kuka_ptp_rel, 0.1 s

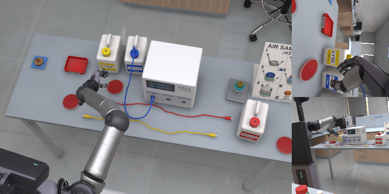R joints 108 31 46 88 41 55 -120, 642 -194 989, 23 -59 -78, 96 26 9, 31, tips 13 18 104, 18 61 105, 3 61 106, -11 61 102. Torso joints 845. Base. Camera -174 -448 2538, 42 4 -91, -3 -100 -6

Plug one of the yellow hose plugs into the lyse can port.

PTP_REL {A1 -0.29, A2 1.21, A3 0.83, A4 2.05, A5 0.38, A6 0.13, A7 3.10}
GRIP(31.0)
